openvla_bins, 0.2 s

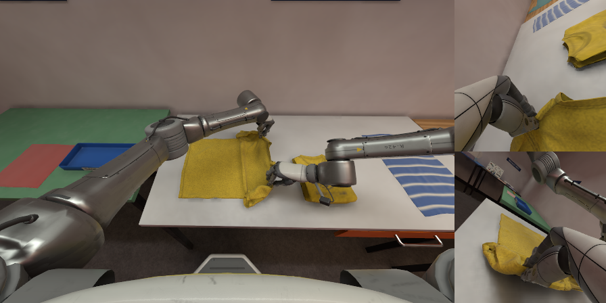R 178 125 626, -30 49 82, -86 -50 -2, 0, tips 17 41 136, 24 55 136, 6 55 136, -11 52 131. L 179 -83 797, -5 65 75, -89 31 -32, 0, tips 17 -42 135, 22 -55 136, 6 -54 136, -11 -52 132. Base. Head 0 50. Camera 1452, 0 -64 -77

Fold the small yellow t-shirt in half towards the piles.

118 116 113 126 128 126 0 128 128 128 128 128 128 128 128 128 128 128 128 118 116 114 130 133 128 0 128 128 128 128 128 128 128 128 128 128 128 128 128 128 128 128 128
